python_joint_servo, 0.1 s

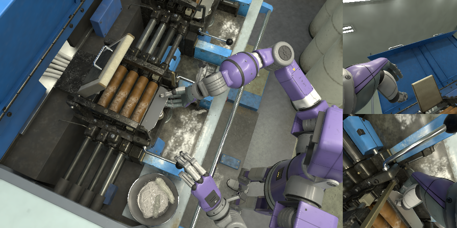R joints 123 32 -97 90 83 -59 -143, 601 -40 158, 89 44 -10, -6 -9 -99, 0, tips 16 39 124, 21 52 125, 4 52 124, -12 52 121. L joints 105 78 -55 127 32 -32 71, 422 205 366, 90 -39 -20, -18 8 -98, 42, tips 15 -19 125, 24 -76 125, 6 -75 126, -10 -41 66. Torso joints 540. Base. Camera 385 346 1067, 16 -34 -93, -92 -40 -1
right.servo_j([2.152, 0.556, -1.688, 1.575, 1.450, -1.026, -2.490])
right.gripper.move(0.000)
right.move_thumb(0.016, 0.039, 0.124)
right.move_index(0.021, 0.052, 0.125)
right.move_middle(0.004, 0.052, 0.124)
right.move_ring(-0.012, 0.052, 0.121)
left.servo_j([1.826, 1.359, -0.958, 2.223, 0.555, -0.551, 1.246])
left.gripper.move(0.042)
left.move_thumb(0.015, -0.019, 0.125)
left.move_index(0.024, -0.076, 0.125)
left.move_middle(0.006, -0.075, 0.126)
left.move_ring(-0.010, -0.041, 0.066)
torso.move(0.540)
base.move(0.000, 0.000, 0.000)

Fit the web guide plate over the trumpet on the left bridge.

right.servo_j([2.152, 0.561, -1.688, 1.583, 1.450, -1.027, -2.487])
right.move_index(0.021, 0.053, 0.125)
right.move_middle(0.004, 0.052, 0.123)
right.move_ring(-0.012, 0.054, 0.120)
left.servo_j([1.924, 1.173, -1.048, 2.111, 0.563, -0.672, 1.173])
left.gripper.move(0.054)
left.move_thumb(0.015, -0.012, 0.124)
left.move_index(0.024, -0.081, 0.125)
left.move_middle(0.006, -0.081, 0.125)
